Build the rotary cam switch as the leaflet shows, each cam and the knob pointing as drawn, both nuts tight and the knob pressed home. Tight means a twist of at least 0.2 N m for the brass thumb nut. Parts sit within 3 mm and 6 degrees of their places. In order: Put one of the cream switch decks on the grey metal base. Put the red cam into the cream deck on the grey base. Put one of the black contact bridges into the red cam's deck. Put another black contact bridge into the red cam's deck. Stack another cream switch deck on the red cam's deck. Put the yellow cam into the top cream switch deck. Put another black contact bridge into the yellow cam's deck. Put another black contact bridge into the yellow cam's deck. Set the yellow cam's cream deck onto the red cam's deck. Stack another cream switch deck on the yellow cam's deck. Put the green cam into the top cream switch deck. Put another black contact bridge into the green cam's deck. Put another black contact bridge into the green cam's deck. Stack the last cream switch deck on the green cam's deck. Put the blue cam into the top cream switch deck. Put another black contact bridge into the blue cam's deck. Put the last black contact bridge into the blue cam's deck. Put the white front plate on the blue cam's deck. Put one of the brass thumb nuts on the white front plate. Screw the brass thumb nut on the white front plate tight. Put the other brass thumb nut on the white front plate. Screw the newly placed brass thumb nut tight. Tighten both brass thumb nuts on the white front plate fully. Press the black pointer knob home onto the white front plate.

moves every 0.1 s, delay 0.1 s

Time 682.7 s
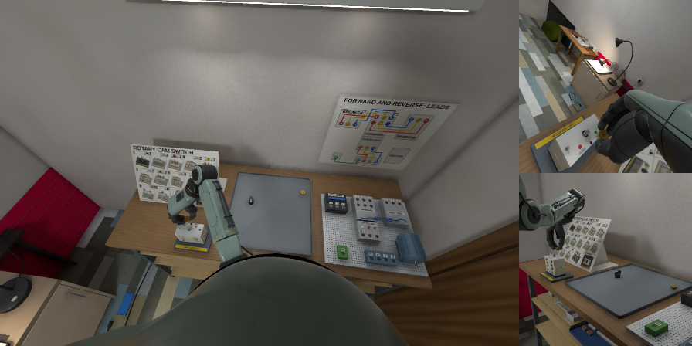C552 R418702348501600499406500466016t520540648i531574650m508574649r486551567e479654285

R487500494499483500500
R489500495499486500500
R491501495500488500500
R494501496500490500500
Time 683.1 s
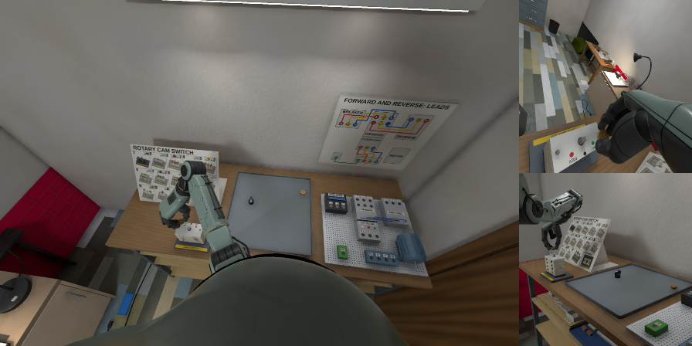C552 R412702345501600499417500444016t520540648i531574650m508574649r486551567e474650290

R496502497500492500500
R497502499500494500500
R497503499500495500500
R498503499500495500500
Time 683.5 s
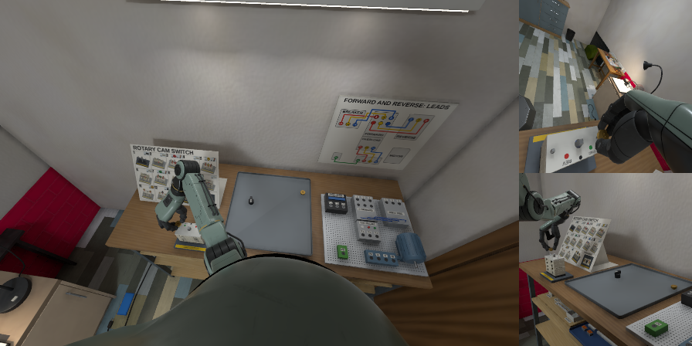C552 R410703344501600499424500435016t520540648i531574650m508574649r486551567e472648292

R499504499500495500500
R498503499500495500500
R498504499500495500500
R498503499500495500500
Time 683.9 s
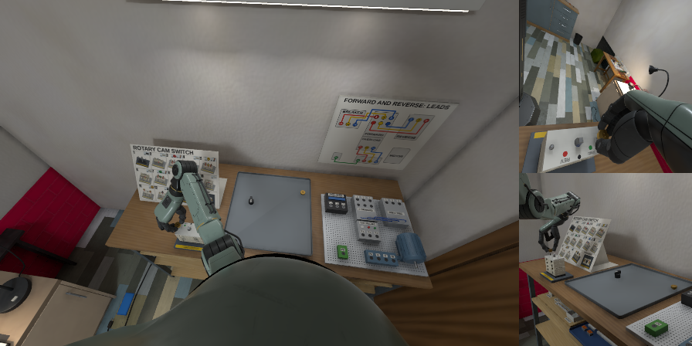C552 R409705343501600499429500430016t520540648i531574650m508574649r486551567e470647294

R499503499500496500500
hold
R500500499500499500500
hold
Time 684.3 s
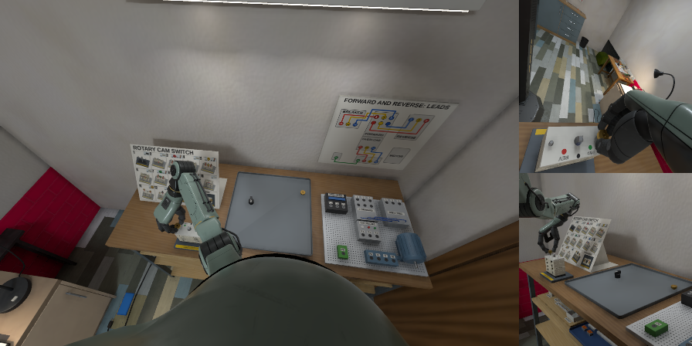C552 R409706343501600499433500426016t520540648i531574650m508574649r486551567e469646295

R500500500
hold
hold
R500501500t501514496m500492497
R500502500
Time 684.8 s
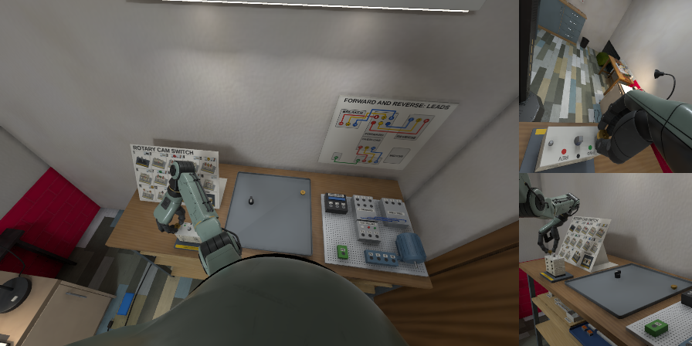C552 R409706343501600499434500425016t520540648i531574650m508574649r486551567e469646295

R501502500
R501501501
R500501500
R500501500
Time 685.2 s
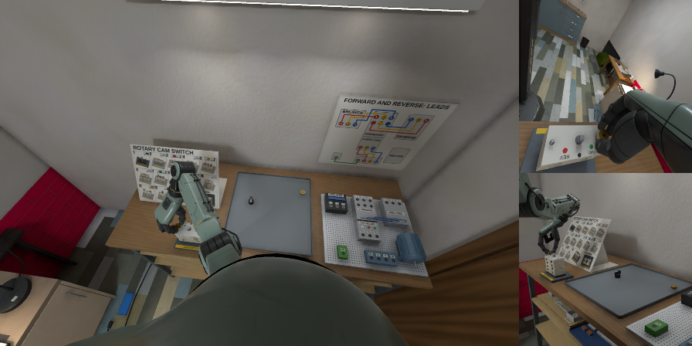C552 R409707343501600499434500425016t520540648i531574650m508575650r486551567e469646295

hold
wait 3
R499500499
hold
R500500500
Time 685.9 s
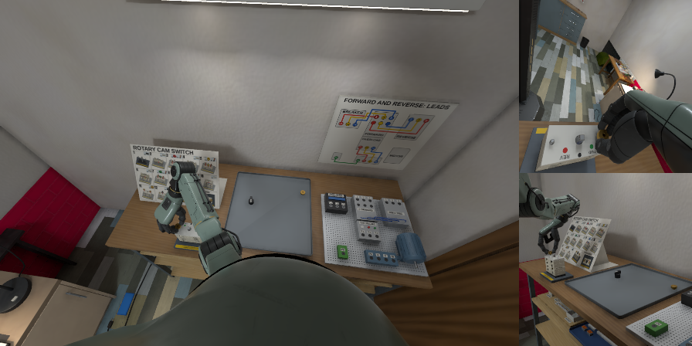C552 R409707343501600499434500425016t520540648i531574650m508575650r486551567e468646295

R500501500
R500501500
R500501500
R500501500
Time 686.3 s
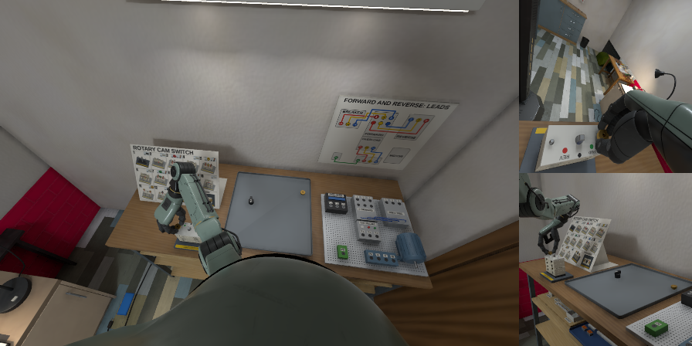C552 R409708343501600499434500425016t520540648i531574650m508575649r486551567e468646295

hold
hold
R500501499
hold
R500501499
R500502499
hold
R500502499
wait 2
R500502499500504500500
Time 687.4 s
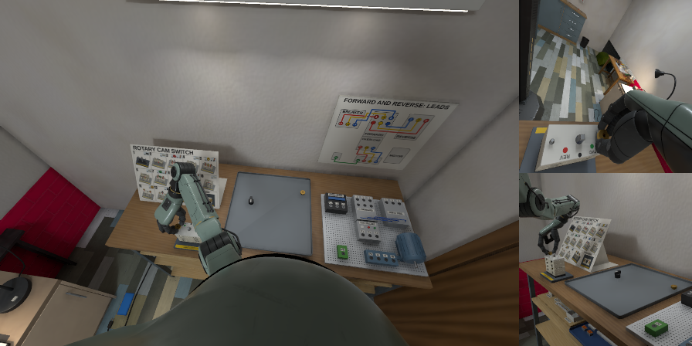C552 R409708343501600499434500425016t520540648i531574649m508574649r486551567e468646295

R500502499500507500500
R500502499500509500500
R500502499500510500500
R500502499500510500500
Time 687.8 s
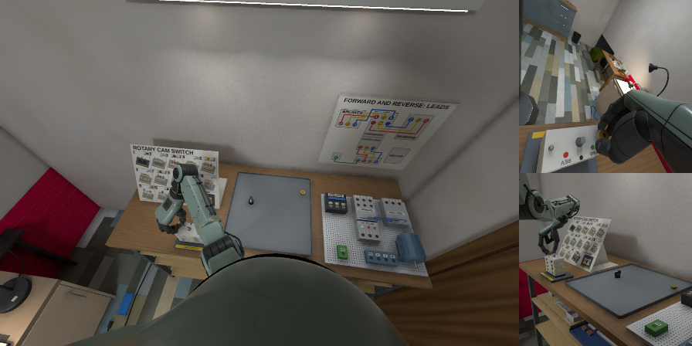C552 R409708343501600499424500434016t520540648i531574649m508574649r486551567e471648292

R500502499500511500500
R500502499500511500500
R500502499500512500500
R500502499500512500500
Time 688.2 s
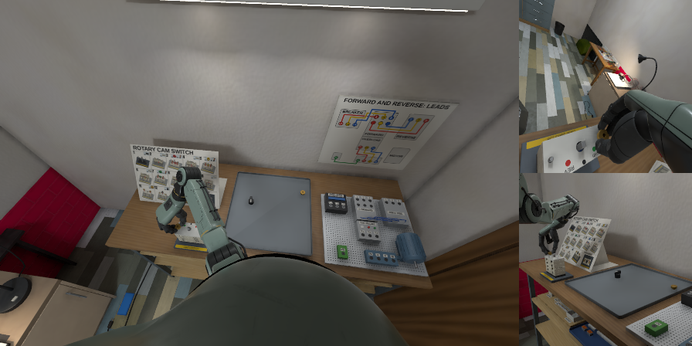C552 R409708343501600499416500446016t520539648i531574649m508574649r486551567e473651289

R500502499500512500500
R500502499500513500500
R500502499500514500500
R500502499500514500500
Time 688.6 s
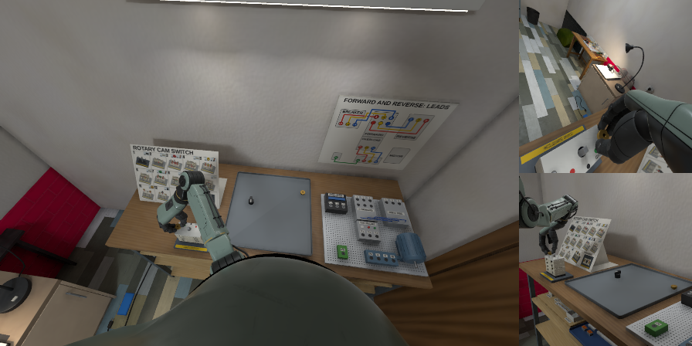C552 R409708343501600499407500463016t520539648i531574649m508574649r486551567e476654284

R500502499500514500500t503515495i499496499
R500502499500514500500
R500502499500514500500
R500502498500514500500
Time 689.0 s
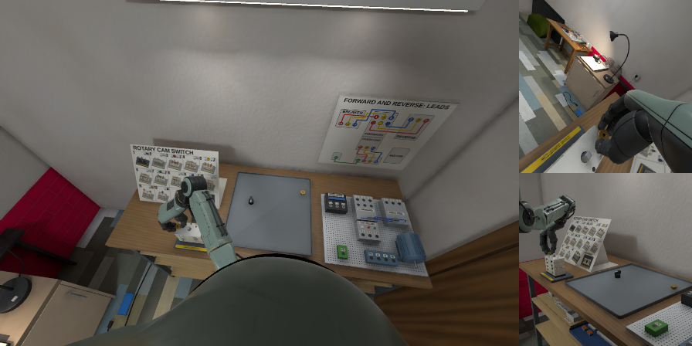C552 R409708343500600498401500483016t520540648i531574649m508574649r486551567e479657279

R500502498500514500500
R500502498500514500500
R500502498500514500500
R500502498500514500500
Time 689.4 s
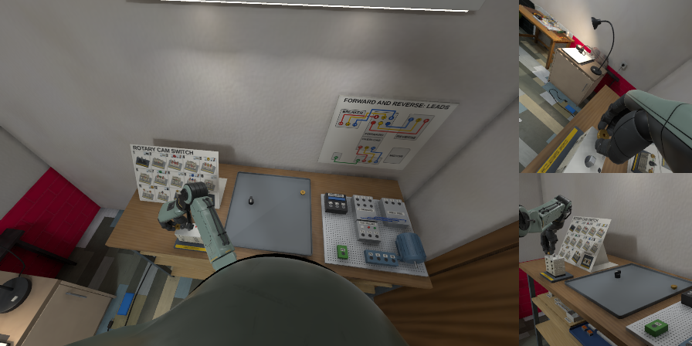C552 R409708343500600498400500508016t521540648i531574650m508574649r486551567e482659271

R500502498500514499500
R500502498500514499500
R500502498500514500500
R500501499500513500500
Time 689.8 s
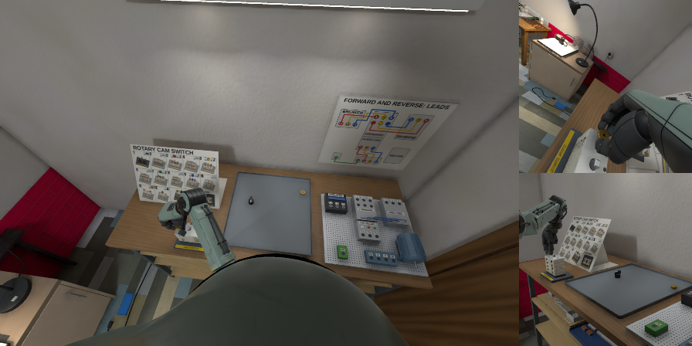C552 R409708343500600498403500526015t521540648i531574650m508574649r486551567e484661267

R500502498500513500500
R500502498501513500500
R500501499501513500500
R499502499500512499500
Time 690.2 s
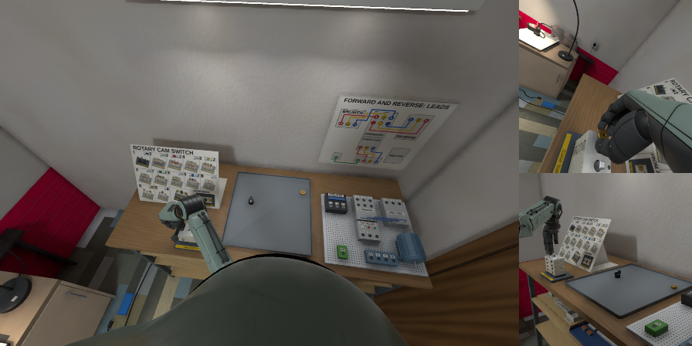C552 R409708343499600499410500544015t521540648i531574650m508574649r486551567e485662263

R499502499500512499500
R500501499500512500500
R500502498500511500500
R499502499500510500500
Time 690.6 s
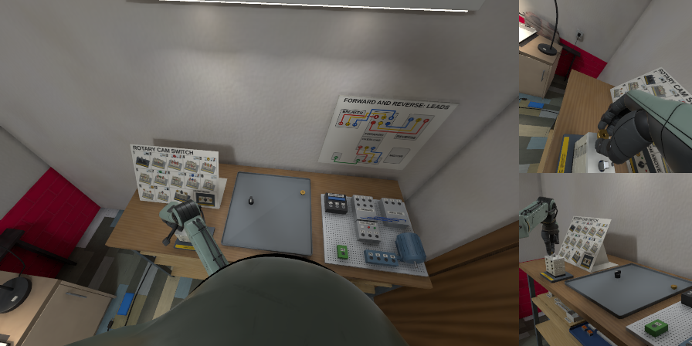C552 R409708343499600499420500560015t521540648i531574650m508574649r486551567e486663260

R499501499500510500500
R499501499500509500500
R499501499500508500500
R499501499500505500500
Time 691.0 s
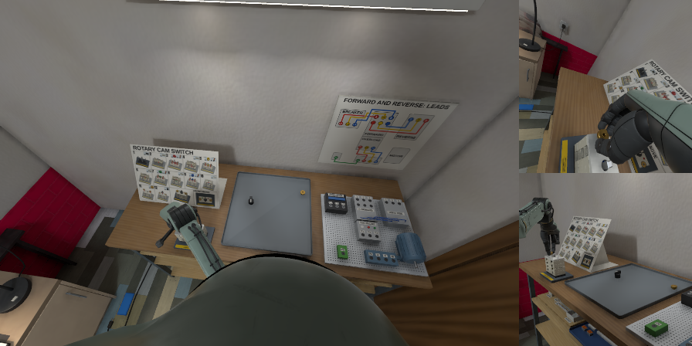C552 R409708343499600499429500571015t521540648i531574650m508574649r486551567e487663258

hold
hold
R499501499500504499500t501514496
R499501499500508499500
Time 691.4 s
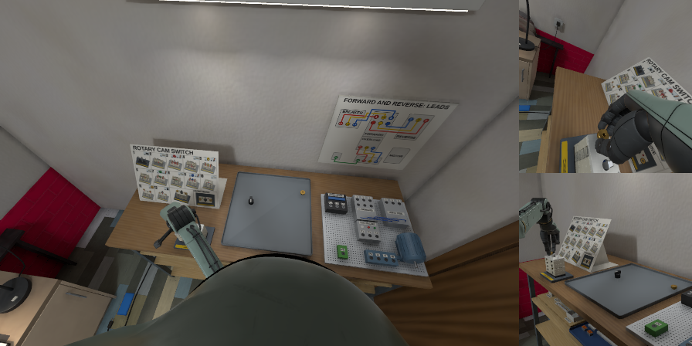C552 R409708343499600499432500573015t521540648i531574650m508574649r486551567e487663257

R499502499500509500500
R500502499500510500500
R500501499500511500500
R499502499499512500500
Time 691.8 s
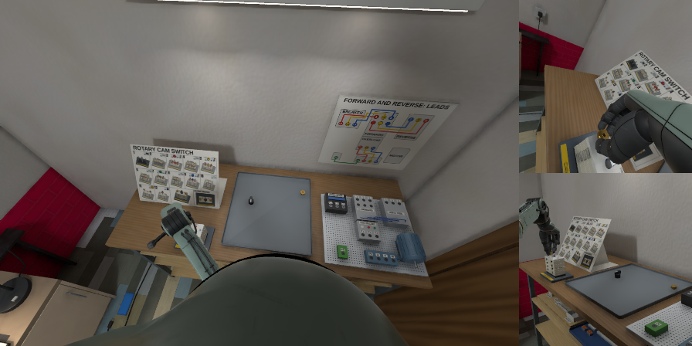C552 R409708343499600499443500582015t520540648i531574650m508574649r486551567e487663256

R499502499499512500500
R499502499500512500500
R499502499500513499500
R499502499500514499500
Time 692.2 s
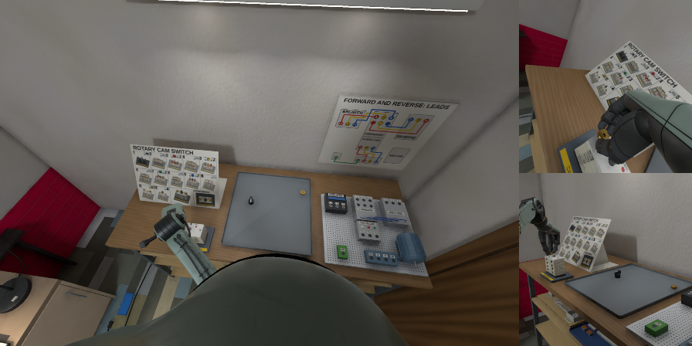C552 R409708343498600499460500591015t520540648i531574650m508575649r486551567e486663256

R499502499500514500500
R500501499500514500500
R499501500500514499500
R499502500500514499500
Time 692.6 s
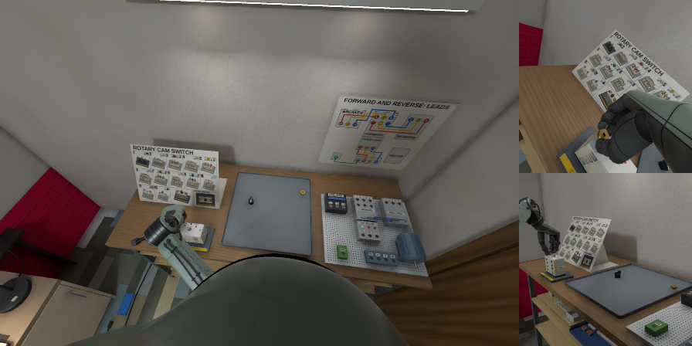C552 R409708343499600500480500598015t520540648i531575650m508575649r486551567e484663256

R499501499500515500500
R499501500499515500500
R499502500499515500500
R499501500500515499500
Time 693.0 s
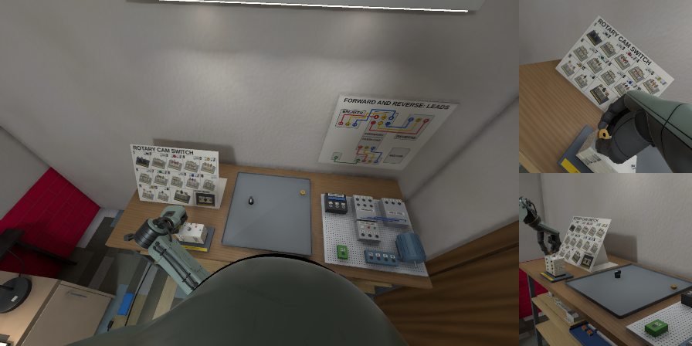C552 R409708343498600500502500600015t520540648i531575650m508575649r486551567e480662258

R499501500500515499500
R499502500500515500500
R499501500500515500500
R500501500500514500500
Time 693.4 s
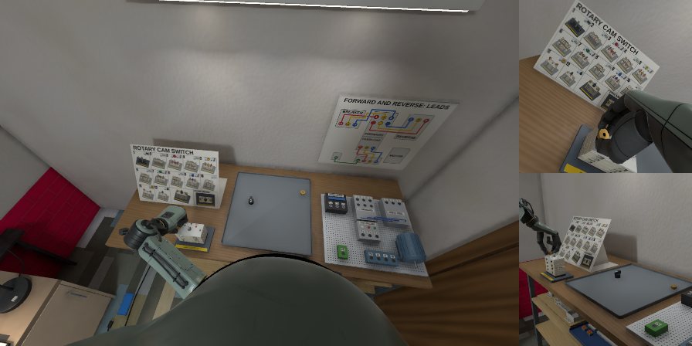C552 R409708343498600500525500597015t520540648i531575650m508575649r486551567e475660261

R499502500499514500500
R499501500499514499500
R499501500500514499500
R499501500500514500500
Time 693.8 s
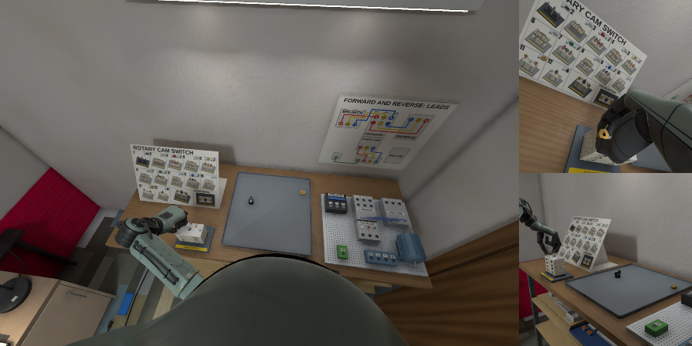C552 R409708343499600501548500588015t520540648i531575650m508575649r486551567e468658264

R500501500499513500500
R500501500499513500500
R500501500500512500500
R500501500500511500500i498494498
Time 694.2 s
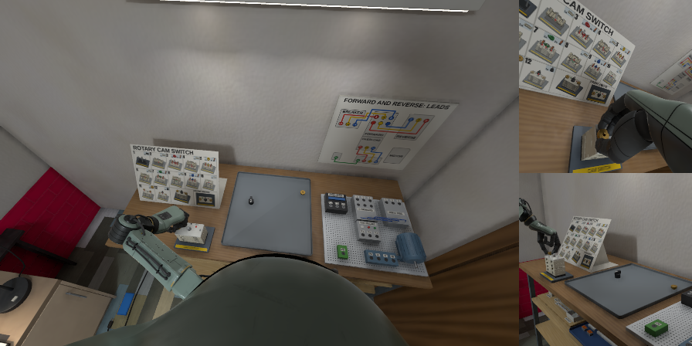C552 R409708343499600501564500577015t521540648i531575650m508575649r486551567e463656267

R500501500500511500500
R500501500499511499500
R500501500499510499500
R500501500500508500500
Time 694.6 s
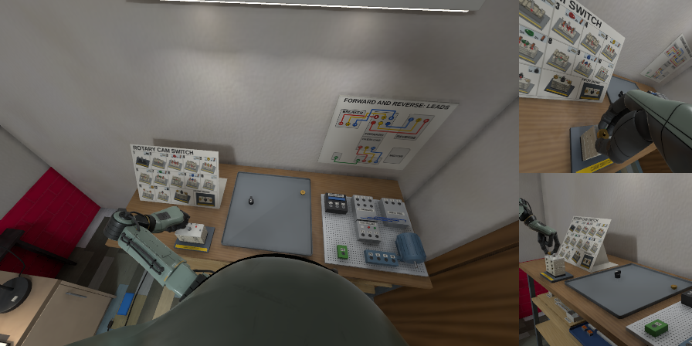C552 R409708343499600501575500567016t521540648i531575650m508575649r486551567e460654270

R500501500500505500500
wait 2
Rt500510497i499495499m500494498
Rt500503499i500498499m500498499
Rt500499500i500501500m500501500
hold
Rt500499500i500501500m500501500
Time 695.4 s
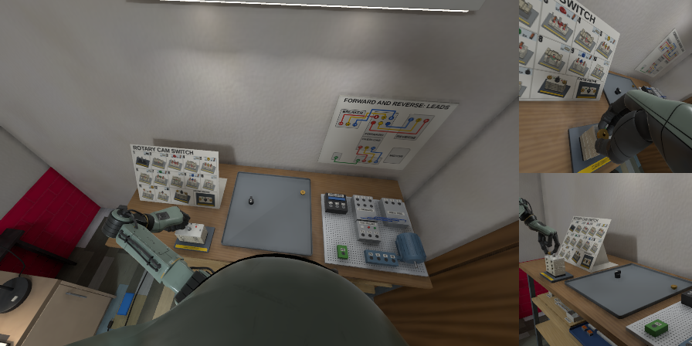C552 R409708343499600501579500562018t521539648i531577650m508576649r486551567e458652271

Rt500499500i500501500m500501500
Rt500497500i500503500m500503500
Rt500496500i499504500m500505500
Rt500497500
Rt500497500i500501500m500502500r500499504
R500500500500499500500t499497500r500497507
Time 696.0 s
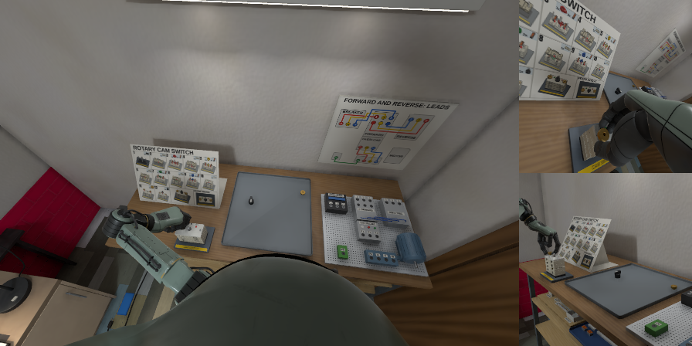C552 R409709343499600501578500562027t521535648i530581650m508581650r486551567e458652271

R500499501500495500500r500498509
R500499502500491500500r500498507
R501500501500489500500r500500505
R501500500500488500500r500500503
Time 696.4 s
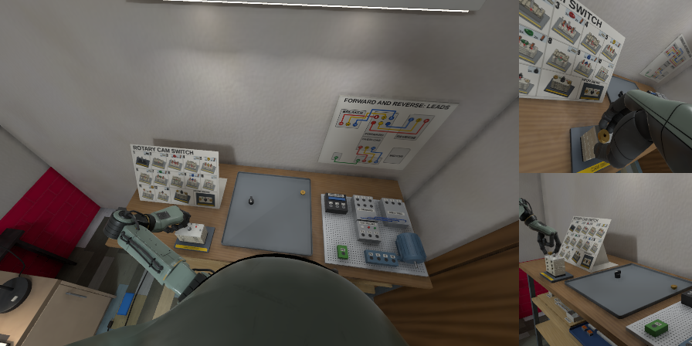C552 R409708343500600500572500569030t520532648i531581650m508581650r487548577e459653270

R501499499500488501500r500500502
R500500499500488501500
R500500500500487500500r500500501
R501500500500486500500
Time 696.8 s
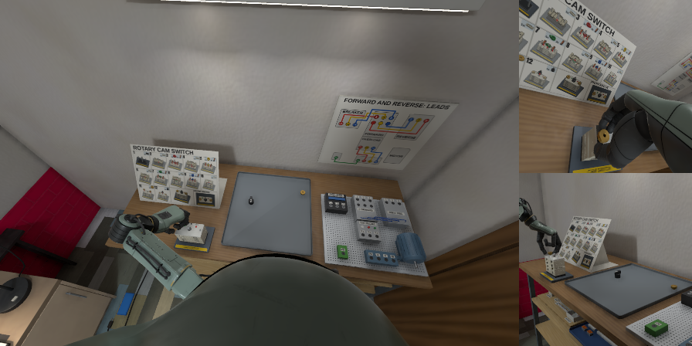C552 R409708343499600500558501582030t520532648i531581650m508581650r487548579e464656267

R501500500501486500500
R501500499501486500500
R500499499500485501500
R501500499500484501500
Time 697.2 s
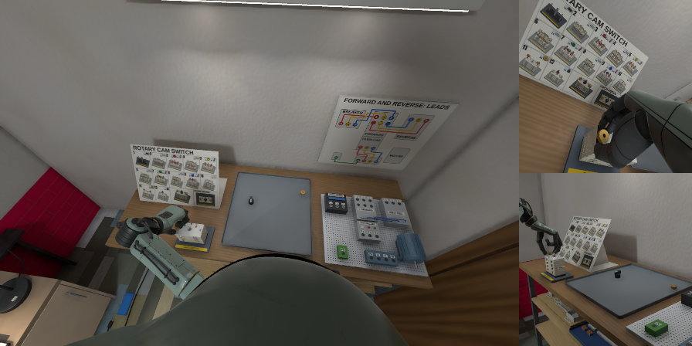C552 R409708343499600500538500592030t520532648i531581650m508581650r486548580e470659264

R500500500500484500500
R500500500500484500500
R501499500500484501500
R501500500500484501500
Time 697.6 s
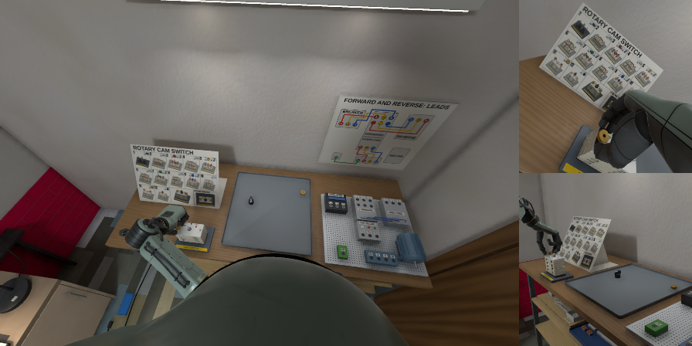C552 R409708343499600500514501599030t520532648i531581650m508581650r486548580e476661260

R501500499500484500500
R501500500500483500500
R500500500500483501500
R500499500500483501500
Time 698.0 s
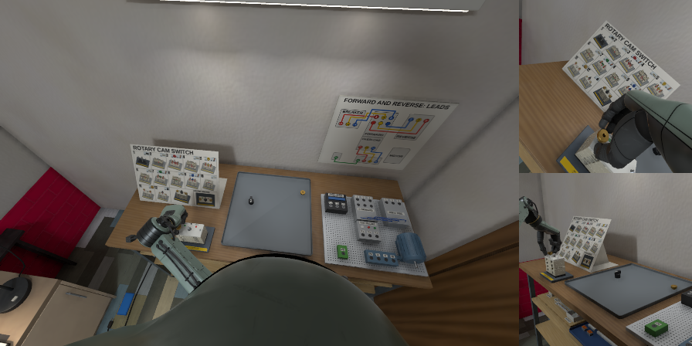C552 R409708343499600499488501599030t520532648i531581650m508581650r486548580e481662258

R501499500500482500500
R501500500500482500500
R501501500500482501500
R501500500500482501500
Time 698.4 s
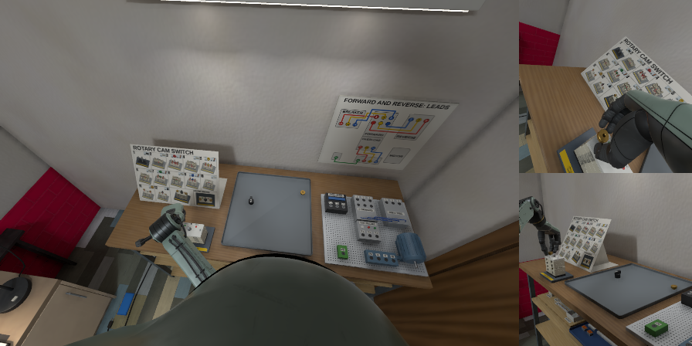C552 R409708343499600499461501592030t520532648i531581650m508581650r486548580e485663257

R501499500500482500500
R500500500500482500500
R500500500500482501500
R501500500500482501500
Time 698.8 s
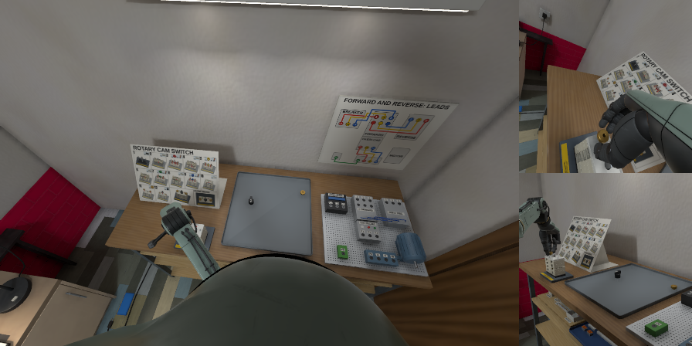C552 R409708343500600499437501577030t520532648i531581650m508581650r486548580e487663257

R501500500500481500500
R500500500500481500500
R500500501500482500500
R501500501499482500500
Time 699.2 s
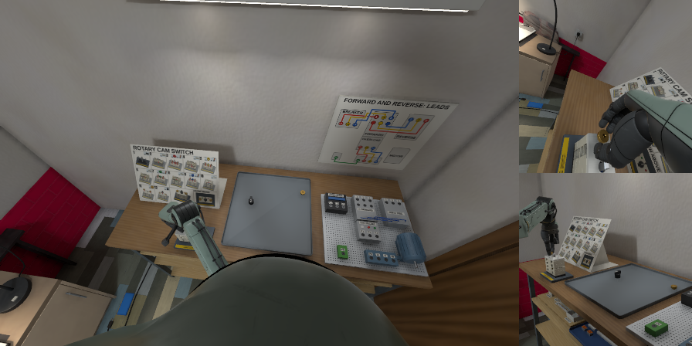C552 R409708343500600499417500556030t520532648i531581650m508581650r486548580e486663259

R501500501499482500500
R500500500500482500500
R500500500500481500500
R500500501500482500500
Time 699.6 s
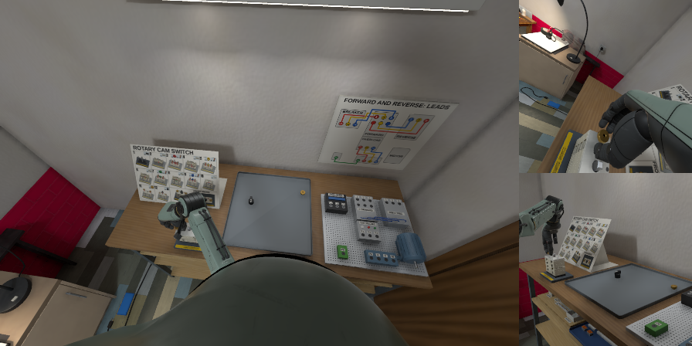C552 R409708343500600499405500530030t520532648i531581650m508581650r486548580e485661264

R500500501499482500500
R500500501499482500500
R500500501500482500500
R500500500500483500500
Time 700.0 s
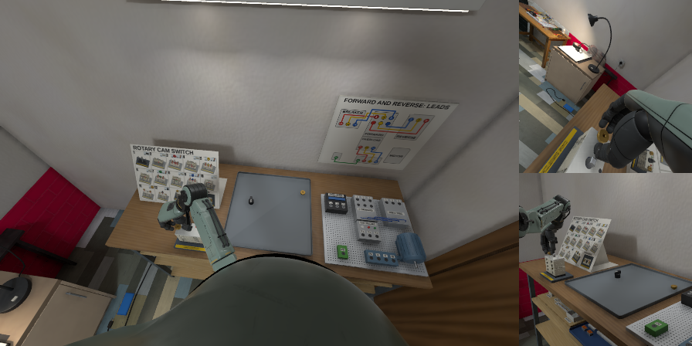C552 R409708343500600499400500503030t520532648i531581650m508581650r486548580e482659271

R500500500499483500500
R500500500499483500500
R500500501500483500500
R501500501500484500500
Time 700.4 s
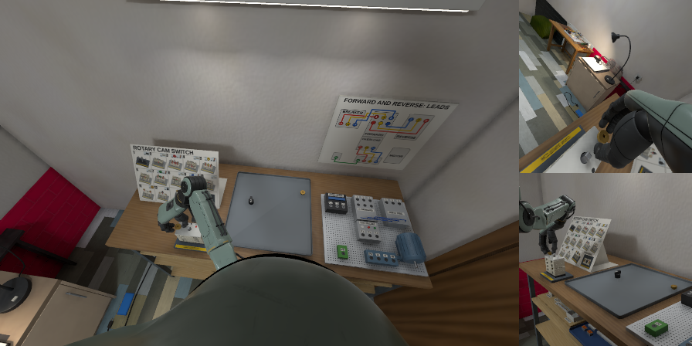C552 R409708343500600499403500476030t520532648i531581650m508581650r486548580e479656279

R500500500499484500500
R500500500500484500500
R500500500500484500500
R500500500500485499500
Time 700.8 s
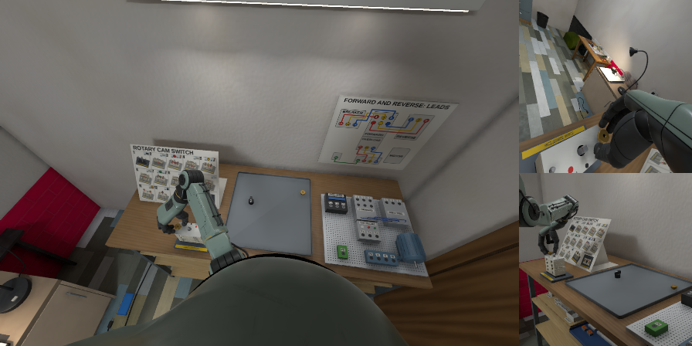C552 R409708343500600499412500452030t520532648i531581650m508581650r486548580e475653286

R500500501500485499500
R500500501499485500500
R500500500499486500500
R499500500500487500500
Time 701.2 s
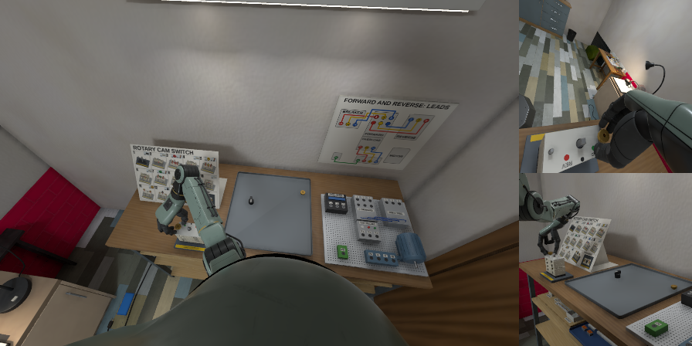C552 R409708343501600499426500433030t520532648i531581650m508581650r486548580e471649292

R499500500500487500500
R500500500500487500500
R500500500500487500500
R500500500500488499500
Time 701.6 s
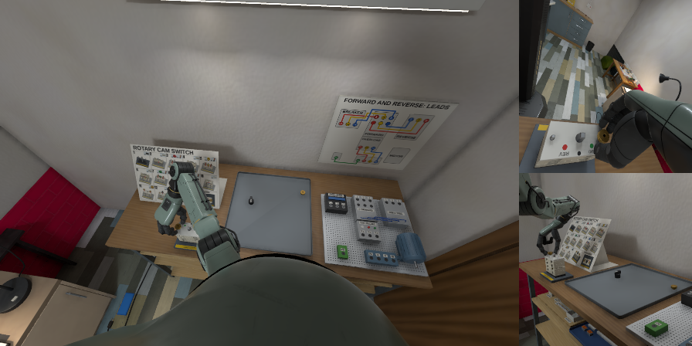C552 R409709343501600499441500419030t520532648i531581650m508581650r486548580e467644297

R500500501500489499500
R500500500500490500500
R500499500500494500500
R500500500500498500500
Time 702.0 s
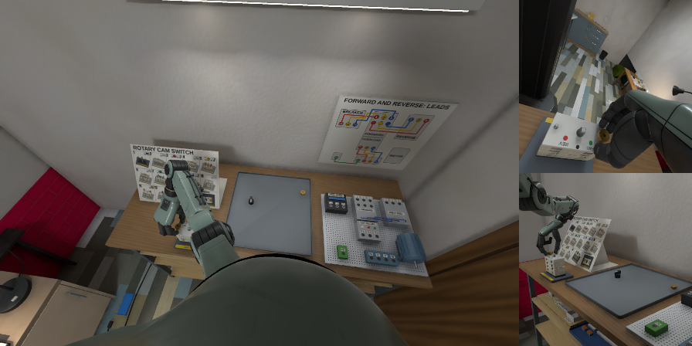C552 R409709343501600499454500411030t520532648i531581650m508581650r486548580e464640300

R500500500
hold
Ri500499500m500499500
Rt500503500i500496500m500495500
Rt500507500i500492500m500492500
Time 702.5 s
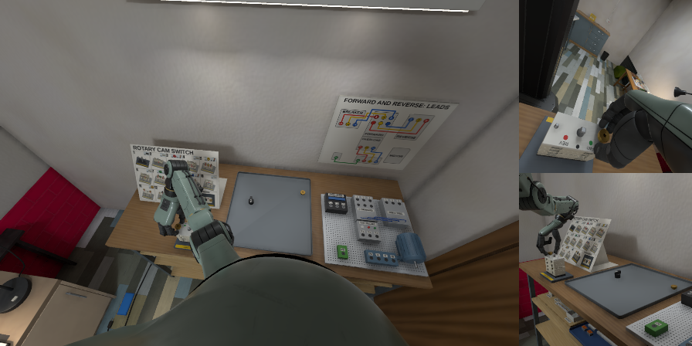C552 R409709343501600499455500411029t520532648i531580650m508580650r486548580e463640301

Rt500509500i500496500m500496500
Rt499503500i500495500m500495500
Rt500500499i500499500m500499500
Rt500505498i499496499m500496498r500500498
Rt501512497i499494498m499494497r500500496
Rt501514496m499494497
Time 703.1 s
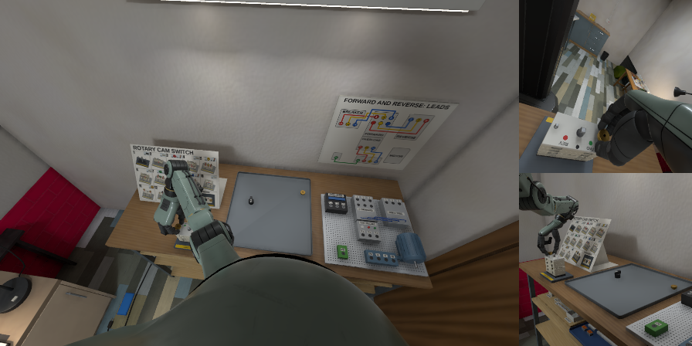C552 R409709343501600499455500411020t520536648i531575650m508575650r486548579e463640301

Ri499493498m499493498r500500496
Rr500500497
Rr500500497
Rr500501497
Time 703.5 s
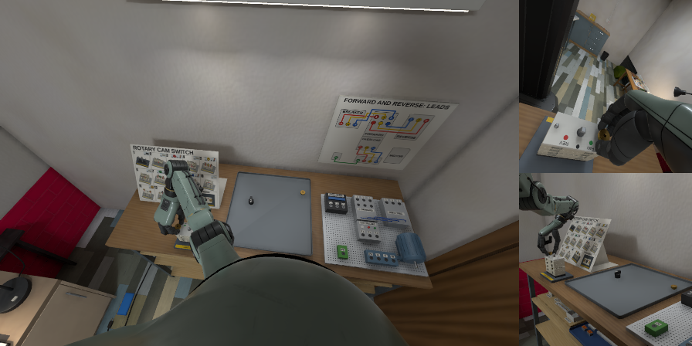C552 R409709343501600499455500411017t520538648i531574650m508574650r487548574e463640301

R500500500500501500500
R500500500500504500500t501513497r500501497
R500500500500507500500
R500500500500509500500m500493497r500501497
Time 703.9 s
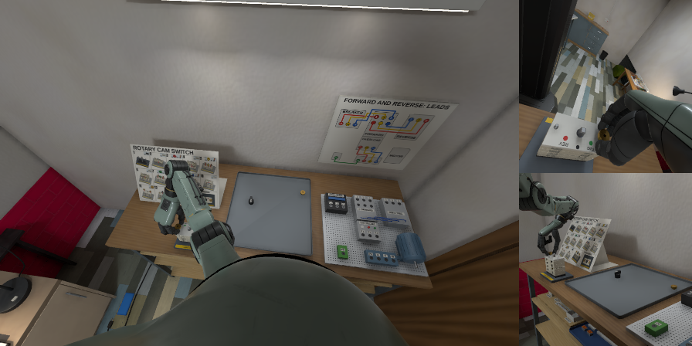C552 R409709343501600499453500412017t520538648i531574650m508574650r486550571e464641300

R500500500500510500500
R500500500500511500500
R500500500500511500500r500501499
R500500500500511500500
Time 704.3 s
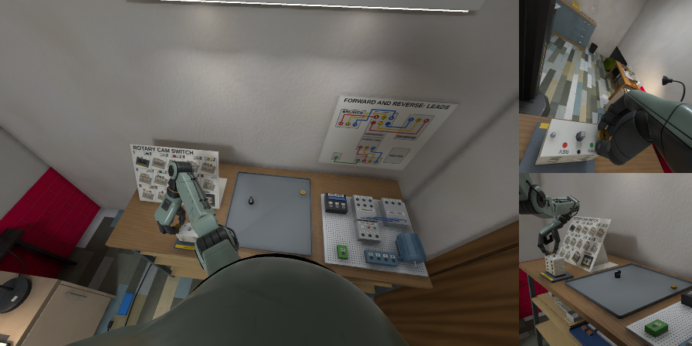C552 R409709343501600499440500420017t519537648i531574650m508574650r486550568e467644297

R500501500500511500500
R501500500500512500500
R501500500500512500500
R501501500501512500500
